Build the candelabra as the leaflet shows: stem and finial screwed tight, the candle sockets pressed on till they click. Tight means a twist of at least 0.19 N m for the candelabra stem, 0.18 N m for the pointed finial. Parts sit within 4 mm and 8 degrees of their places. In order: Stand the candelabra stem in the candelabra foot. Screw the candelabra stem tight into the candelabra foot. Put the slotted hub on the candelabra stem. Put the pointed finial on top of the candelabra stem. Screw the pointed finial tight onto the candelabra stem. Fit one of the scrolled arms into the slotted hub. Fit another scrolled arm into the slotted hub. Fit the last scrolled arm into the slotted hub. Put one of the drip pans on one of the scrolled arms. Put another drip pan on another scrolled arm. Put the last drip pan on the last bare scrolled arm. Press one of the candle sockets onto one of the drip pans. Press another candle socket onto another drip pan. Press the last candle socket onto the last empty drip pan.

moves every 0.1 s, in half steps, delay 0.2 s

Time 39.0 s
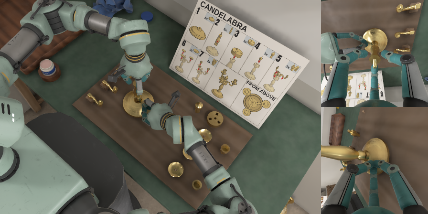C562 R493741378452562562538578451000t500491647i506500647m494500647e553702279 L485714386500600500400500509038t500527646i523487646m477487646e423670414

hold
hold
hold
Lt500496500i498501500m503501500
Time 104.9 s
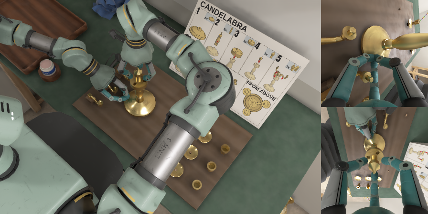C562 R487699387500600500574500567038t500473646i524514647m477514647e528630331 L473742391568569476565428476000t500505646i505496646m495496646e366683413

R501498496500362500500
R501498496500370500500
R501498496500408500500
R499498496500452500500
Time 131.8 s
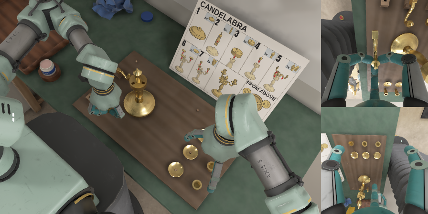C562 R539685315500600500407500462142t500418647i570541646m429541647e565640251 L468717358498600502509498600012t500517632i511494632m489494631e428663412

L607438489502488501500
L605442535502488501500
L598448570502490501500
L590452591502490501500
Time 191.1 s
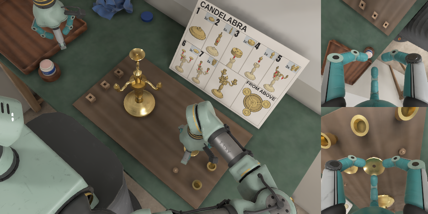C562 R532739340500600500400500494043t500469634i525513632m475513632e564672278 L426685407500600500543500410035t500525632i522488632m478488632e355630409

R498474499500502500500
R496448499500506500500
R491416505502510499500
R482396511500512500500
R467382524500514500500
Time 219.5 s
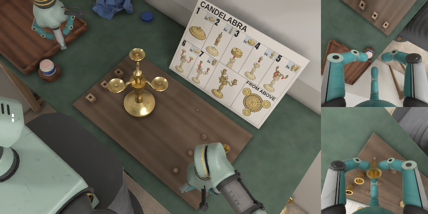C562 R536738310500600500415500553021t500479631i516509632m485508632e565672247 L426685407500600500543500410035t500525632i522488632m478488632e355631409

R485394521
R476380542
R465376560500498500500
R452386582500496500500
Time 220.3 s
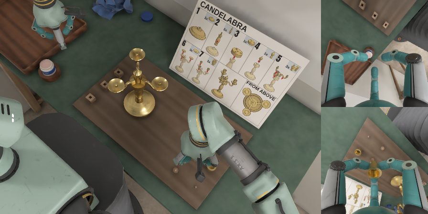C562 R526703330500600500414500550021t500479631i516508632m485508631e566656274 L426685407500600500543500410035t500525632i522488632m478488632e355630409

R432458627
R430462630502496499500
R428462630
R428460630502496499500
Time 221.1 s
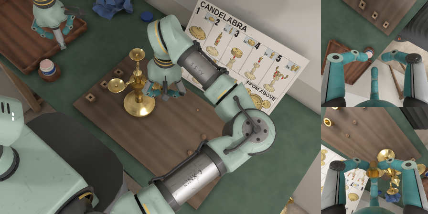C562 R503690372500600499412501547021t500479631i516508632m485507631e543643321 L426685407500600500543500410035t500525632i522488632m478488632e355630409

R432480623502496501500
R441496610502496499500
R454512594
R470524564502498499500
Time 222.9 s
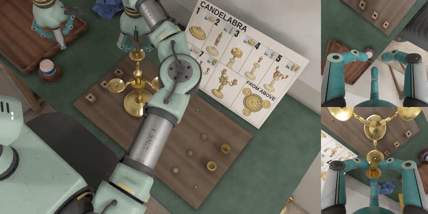C562 R485691407500600500410500544021t500478632i516508632m485507631e514641343 L426685407500600500543500410035t500525632i522488632m478488632e356630409

hold
R500498494
hold
hold
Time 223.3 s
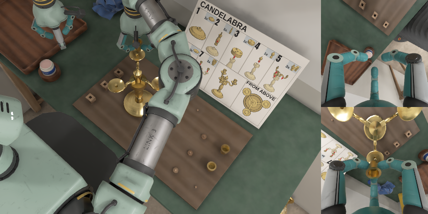C562 R485691407500600500410500544021t500478632i516508632m485507631e514641342 L426685407500600500543500410035t500525632i522488632m478488632e356630409

hold
R498506499495500504500
R494516500491500507500
R492522500
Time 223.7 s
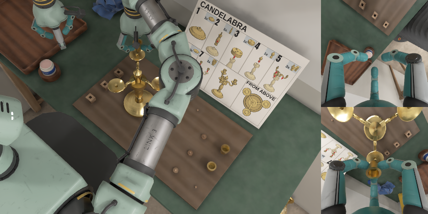C562 R485691406500600499410500544021t500478632i516507632m485507631e514641343 L426685407500600500543500410035t500525632i522488632m478488632e356630409

R494522500
R499518496
R500514494
R500510494
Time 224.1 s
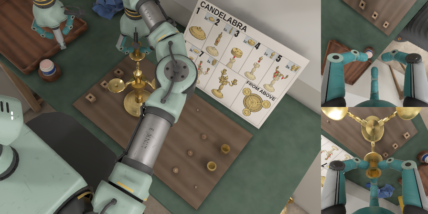C562 R484696407498600496410500544021t500478632i516507632m485507631e512644344 L425685407500600500543500410035t500525632i522488632m478488632e356630409

R501510496t500509496m509493493
R499512496
R498514494
R500516494
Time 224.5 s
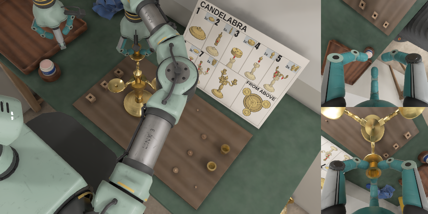C562 R484697407498600496410500544021t500478632i516507632m485507631e512645344 L425685407500600500543500410035t500525632i522488632m478488632e356630409

R500516494
R500516494
hold
hold
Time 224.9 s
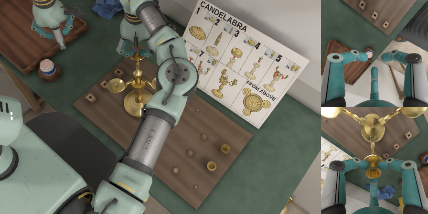C562 R484699407498600496410500544021t500478631i516508631m485507631e513647344 L425685407500600500543500410035t500525632i522488632m478488632e356630409

R501508496
R501502496
R501496496
R501494496
R501492496
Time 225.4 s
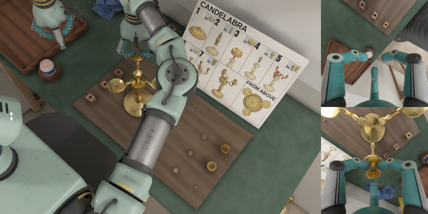C562 R484699407498600496410500544021t500478631i515508631m484506631e512646344 L425685407500600500543500410035t500525632i522488632m478488632e356630409

R501490496
R501488496
hold
hold
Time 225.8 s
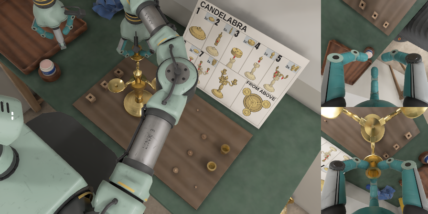C562 R484698407498600496410500544021t500478632i516507632m485506631e512646344 L426685407500600500543500410035t500525632i522488632m478488632e356630409

R499494496
Rt500510495i490491492m509494494
hold
hold
R501498496t500505497i495495496m505497497
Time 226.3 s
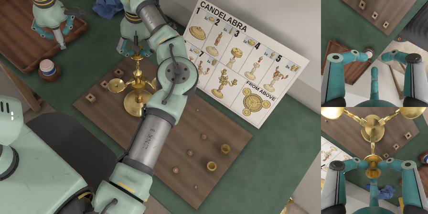C562 R484698407498600496410500544021t500478632i516507632m485506631e512645344 L426685407500600500543500410035t500525632i522488632m478488632e356630409

R501500496t500499500i499500500m500499500
R501502496t500498500i501501500m499501500
Rt500498500i502501500m498501500
Rt500497499i503502499m497502499
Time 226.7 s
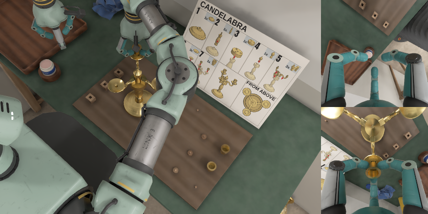C562 R484698407498600496410500544023t500476632i517508633m484507632e512646344 L426685407500600500543500410035t500525632i522488632m478488632e356630409

R499494496t500493500i508505500m491506500
R499478496t500493500i509506500m490507500
R499458496t500496500m493506501
R500438494t500499500
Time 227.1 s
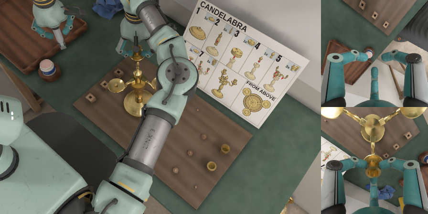C562 R484697407498600496410500544039t500470632i523512632m476512632e512645344 L426685407500600500543500410035t500525632i522488632m478488632e356630409

R504430486
R523436464
R547450439i500501500
R573476413502502499500
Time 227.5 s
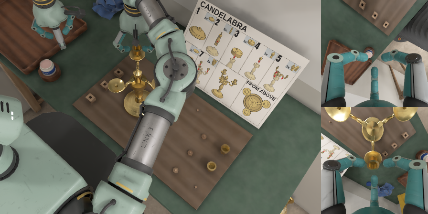C562 R485687405498600496410500544046t500469632i527515632m474515632e513638342 L425685407500600500543500410035t500525632i522488632m478488632e356630409

R584502393
R589526382e626536415
R586540378500502500500
R585548381
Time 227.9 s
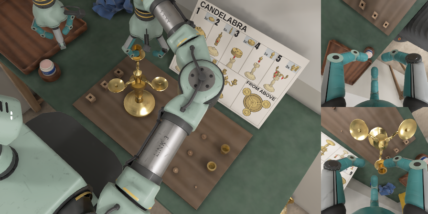C562 R496685392498600497410499544046t500469632i527516632m474515632e533638330 L426685407500600500543500410035t500525632i522488632m478488632e356630409

R584552385499502498500
R585554387499502498500
R585554387
R585552389500502500500
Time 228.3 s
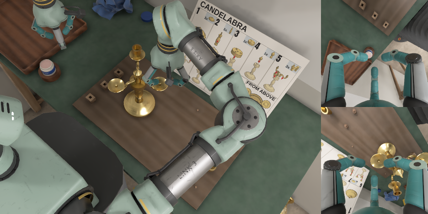C562 R511693372499600498411500545046t500469632i527516632m474515632e551647312 L426685407500600500543500410035t500525632i522488632m478488632e355630409

R585552389500502500500
R585552389
R585556389499502498500
R582564392501502498500
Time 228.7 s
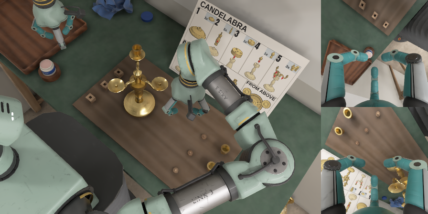C562 R528704351499600499411500546046t500469632i527516632m474515632e562653290 L426685407500600500543500410035t500525632i522488632m478488632e355630409

R579574395
R571588405502502499500
R564596416
R549598437
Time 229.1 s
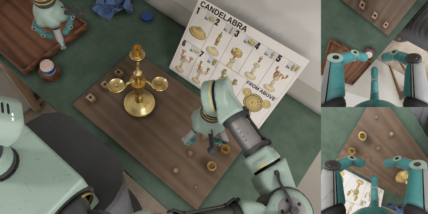C562 R541715335500600500412500547046t500469632i527516632m474515632e567660268 L426685407500600500543500410035t500525632i522488632m478488632e355630409

R535590455499502498500
R520572476
R509552487
R501532496
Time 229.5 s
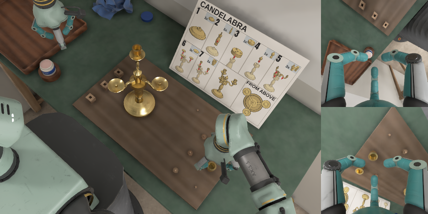C562 R549731325500600500412500548046t500469632i527516632m474515632e566668257 L426685406500600500543500410035t500525632i522488632m478488632e355630409

R499516496
R498506499
hold
hold
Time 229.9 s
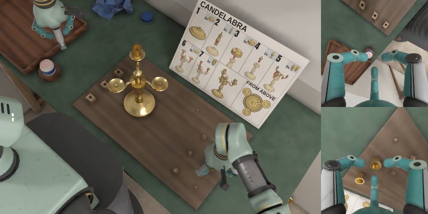C562 R550737324500600499412500548046t500469632i527516632m474515632e566670256 L426685407500600500543500410035t500525632i522488632m478488632e355630409

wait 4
R498498501
R499498502
hold
hold
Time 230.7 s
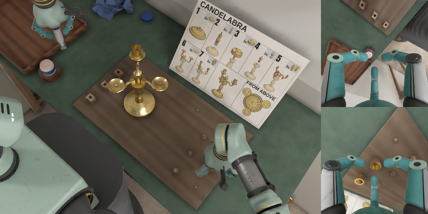C562 R550738324500600499412500548046t500469632i527516632m474515632e566670257 L426685407500600500543500410035t500525632i522488632m478488632e355630409

hold
R495516504
R492532508
R494542508
R497538503
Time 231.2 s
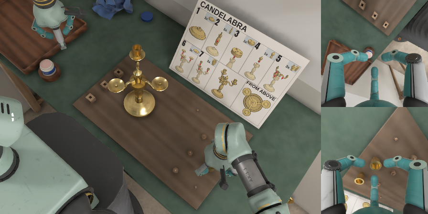C562 R549739325500600499412500548046t500469632i527516632m474515632e566672258 L426685407500600500543500410035t500525632i522488632m478488632e355630409

R500528500
R499516498
hold
R498500499
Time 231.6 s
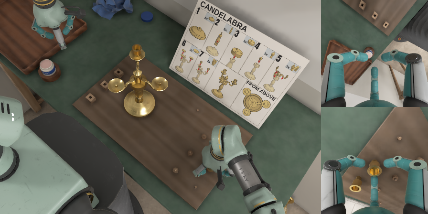C562 R549746326500600499412500548046t500469632i527516632m474515632e565675259 L426685407500600500543500410035t500525632i522488632m478488632e355630409

hold
hold
Rt500507500i493496500m507496500
Rt500511500i490494500m510495500
Rt500510500i490494500m510495500
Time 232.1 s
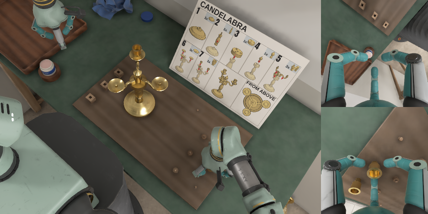C562 R549746326500600499412500548045t500469632i527516632m474515632e565675259 L426685407500600500543500410035t500525632i522488632m478488632e355630409

Rt500510500i490494500m510495500
Rt500508500i496498500m504498500
Rt500497499i498499498m502499498
Rt500501496i492495493m507495494
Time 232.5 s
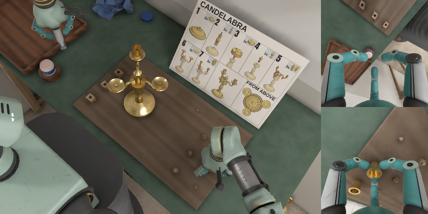C562 R549746326500600499412500548023t500480633i517510634m484510633e565675259 L426685407500600500543500410035t500525632i522488632m478488632e355630409

Rt500505494i487492490m512492490
Rt500508495
Rt500507496m511495493
hold
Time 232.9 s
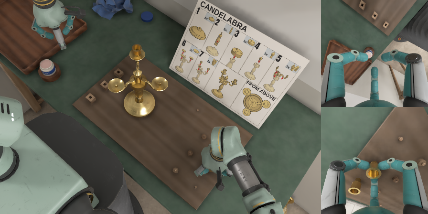C562 R549746326500600499412500548022t500479631i516509631m485508631e565675259 L426685407500600500543500410035t500525632i522488632m478488632e355630409

hold
R499486498
R499476498
R499466498
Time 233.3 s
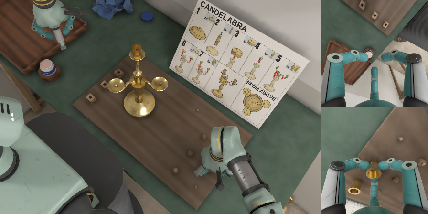C562 R549746326500600499412500548021t500479631i516509631m485508631e565675259 L426685407500600500543500410035t500525632i522488632m478488632e355630409

R499460498
R498462499
R498468499
R498478499
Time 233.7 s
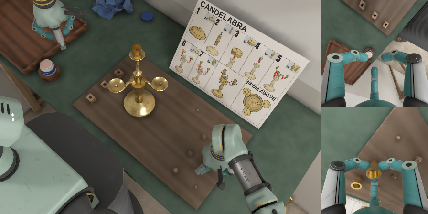C562 R549741326500600500412500548021t500479631i516509631m485508631e566672258 L426685407500600500543500410035t500525632i522488632m478488632e355630409

hold
R499494498
hold
Ri489493493
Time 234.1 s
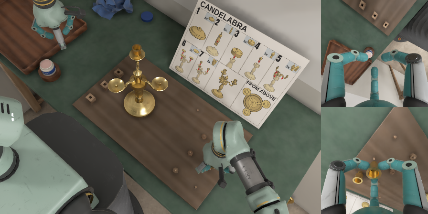C562 R549738326500600499412500548021t500479631i516509631m485508631e566671258 L426685407500600500543500410035t500525632i522488632m478488632e355630409

hold
R498484501
R493462504
R479434514
R458414526
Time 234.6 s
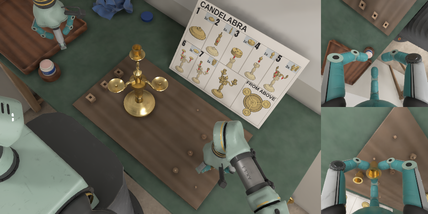C562 R549737326500600499412500548021t500479631i516509631m485508631e566670259 L426685407500600500543500410035t500525632i522488632m478488632e355630409

R432402540
R409400552500498500500
R392406561
R383414566500498500500
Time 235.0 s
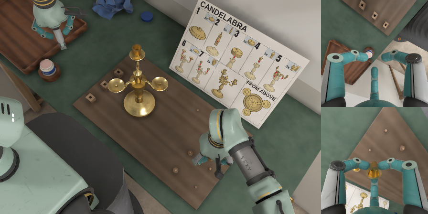C562 R541723331500600500412500548021t500479631i516508631m485508631e567664268 L426685406500600500543500410035t500525632i522488632m478488632e355630409

R380422569t500507496i489493493m510494494
R379428571
R379432573500498500500
R380432575
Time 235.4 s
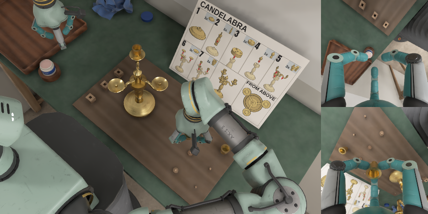C562 R521708343501600500412501547021t500479631i516508631m485508631e562658291 L426685407500600500543500410035t500525632i522488632m478488632e355630409

R378430576
R377432574501498502500
R377436572
R379440571
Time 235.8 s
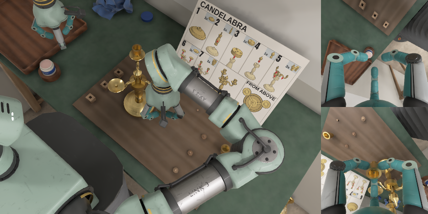C562 R498695358501600499412501547021t500479631i516508631m485508631e550650314 L426685407500600500543500410035t500525632i522488632m478488632e355630409

R384454568
R392474561
R415496546
R444514530
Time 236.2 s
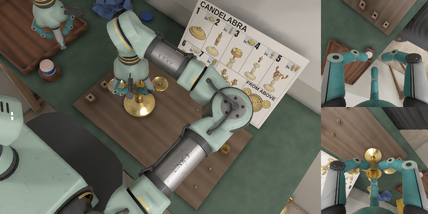C562 R478687371500600499411501546021t500479631i516508631m485508631e533643331 L425685407500600500543500410035t500525632i522488632m478488632e355630409

R473520514
R489516505
R498508501
R500502500502498499500i490492493m509494494
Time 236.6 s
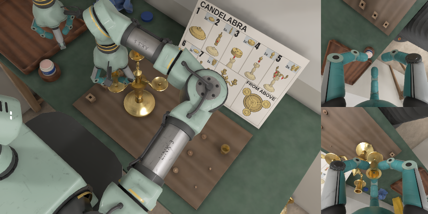C562 R470690375500600499411501546021t500479631i516508631m485508631e527645336 L425685407500600500543500410035t500525632i522488632m478488632e356630409

hold
hold
hold
hold
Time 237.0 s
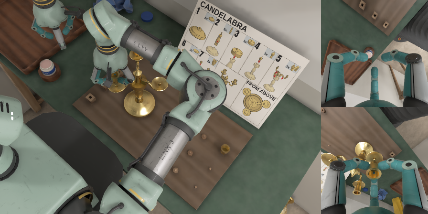C562 R470691375500600500411500546020t500479631i516508631m486507631e526646336 L426685407500600500543500410035t500525632i522488632m478488632e355630409

hold
hold
hold
hold
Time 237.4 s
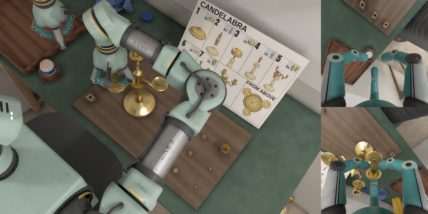C562 R470691375501600500411500545020t500479631i516508631m486507631e526646336 L426685407500600500543500410035t500525632i522488632m478488632e356630409

R501498496
hold
hold
R499508498496500499500i491491493
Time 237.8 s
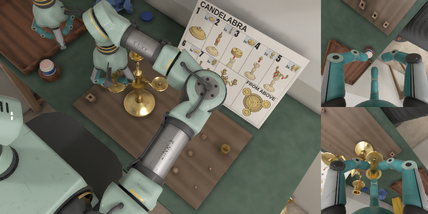C562 R470691375501600500411500545020t500479631i516508631m486507631e527646336 L426685407500600500543500410035t500525632i522488632m478488632e356630409

R499520498491500498500
R498524499491500498500
R498522499
R500516500
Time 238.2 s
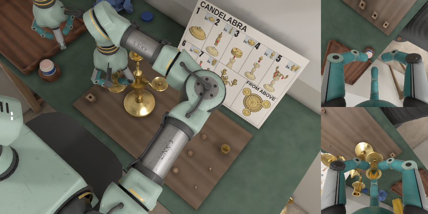C562 R470693375501600497411502545020t500479631i516508631m486507631e525647337 L426685407500600500543500410035t500525632i522488632m478488632e356630409

R500514500
R501512498
R499512498
R501512498
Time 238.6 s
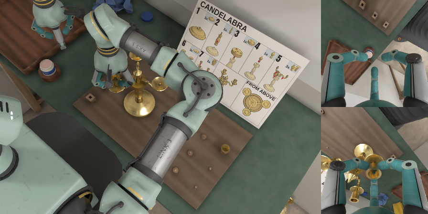C562 R470697376501600496411503545020t500479631i516508631m486507631e525649337 L426685407500600500543500410035t500525632i522488632m478488632e356630409

R499514498
R501516498
R501516498
hold
